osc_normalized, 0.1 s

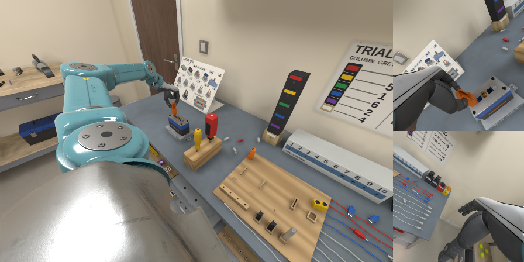R 369 -448 405, 0 0 -100, 100 0 0, 96, tips 15 -12 123, 21 106 124, 4 106 125. L 320 748 171, 1 0 -100, -97 -22 -1, 10, tips 15 -30 124, 16 -65 125, 6 -45 63. Base. Head 61 40. Camera 87 74 582, 37 67 -65, 87 -49 0

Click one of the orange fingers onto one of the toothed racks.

[0.000, 0.000, 0.000, 0.000, 0.000, 0.000, -1.00, 0.000, 0.000, 0.000, 0.000, 0.000, 0.000, 0.000, 0.000, 0.000, 0.001, 0.000, -0.011, 0.000, 0.000, 0.000, 1.00, 0.000, 0.000, 0.000, 0.000, 0.000, 0.000, 0.000, 0.000, 0.000, 0.000, 0.000, 0.000, 0.000, 0.000]
